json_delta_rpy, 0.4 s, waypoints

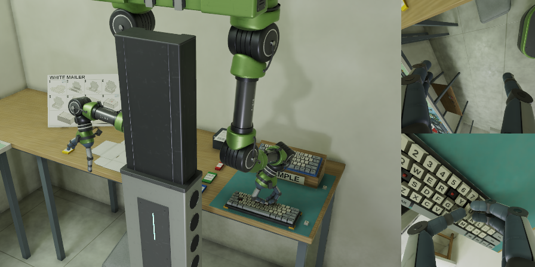R 300 -230 833, 5 -5 -100, 71 -70 7, 8, tips 0 -13 129, 12 12 130, -12 13 131. L 46 524 976, -4 36 -93, -27 -90 -33, 126, tips 0 75 145, 12 -74 147, -12 -74 147. Base. Camera -1126 -686 1933, 78 42 -47, 47 -88 0

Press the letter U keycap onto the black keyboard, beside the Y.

{"right": {"position": {"x": 0.3, "y": 0.6, "z": -3.1}, "grip": 0.11, "thumb": {"thumb_x": 0.0, "thumb_y": -3.3, "thumb_z": 0.1}, "index": {"index_x": 0.0, "index_y": 3.5, "index_z": 0.1}, "middle": {"middle_x": 0.0, "middle_y": 3.7, "middle_z": 0.1}}, "left": {"position": {"x": -0.2, "y": 0.0, "z": 0.0}, "rotation": {"roll": 0.0, "pitch": 0.1, "yaw": 0.0}}, "base": {"forward": 0.1, "left": 0.0, "turn_left": 0.0}}
